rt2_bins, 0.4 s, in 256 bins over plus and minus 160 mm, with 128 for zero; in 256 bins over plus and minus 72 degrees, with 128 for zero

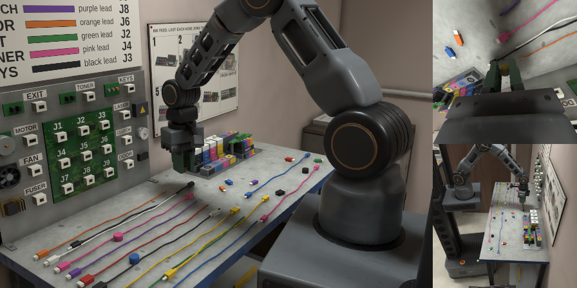R 500 -133 925, 0 1 -100, 49 87 0, 18. Base. Camera 4 690 1301, 42 -85 -32, -90 -44 0

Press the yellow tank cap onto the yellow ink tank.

0 139 40 151 128 128 119 255 128 128 128
